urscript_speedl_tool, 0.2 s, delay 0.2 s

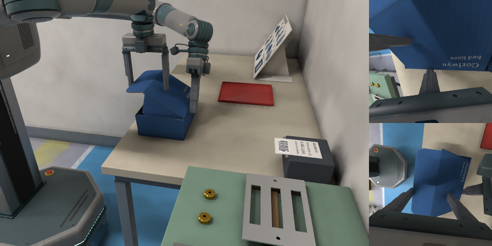R -124 389 935, 2 100 0, 97 -2 -22, 111. L 26 466 904, -8 91 -41, 20 42 89, 0. Base. Camera 1313, 0 50 87, 100 1 0

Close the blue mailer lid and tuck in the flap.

speedl(in_tool([-0.001, 0.008, -0.002, -0.09, 0.00, -0.01]), a=5) # right
rq_move(38) # right
speedl(in_tool([0.000, 0.000, 0.000, 0.00, 0.00, 0.00]), a=5) # left
rq_move(252) # left
set_base([0.000, 0.000, 0.00])
